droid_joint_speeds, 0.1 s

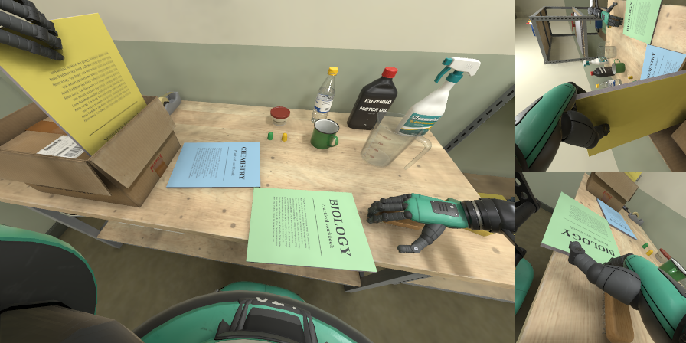R joints -22 58 19 111 109 -74 -72, 334 -299 7, 1 25 -97, 26 93 25, 19, tips 92 66 76, 21 100 125, 4 100 125, -12 100 122, -29 98 105. L joints -47 77 88 103 -48 82 78, 393 426 363, 77 -8 -63, 9 100 -2, 3, tips 16 -38 124, 22 -56 126, 5 -56 125, -13 -55 121, -28 -53 109. Torso joints 302. Camera 108 14 452, 63 11 -77, 16 -99 -1

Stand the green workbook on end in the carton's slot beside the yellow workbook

[-0.06, -0.01, 0.09, 0.04, 0.01, -0.02, 0.00, 0.80, 0.000, 0.000, 0.000, 0.000, 0.000, 0.000, 0.000, 0.000, 0.000, 0.000, 0.000, 0.000, 0.000, 0.000, 0.000, -0.50, -0.26, 0.13, 0.21, 0.07, -0.25, -0.32, 1.00, 0.000, 0.000, 0.000, 0.000, 0.000, 0.000, 0.000, 0.000, 0.000, 0.000, 0.000, 0.000, 0.000, 0.000, 0.000, -0.028]
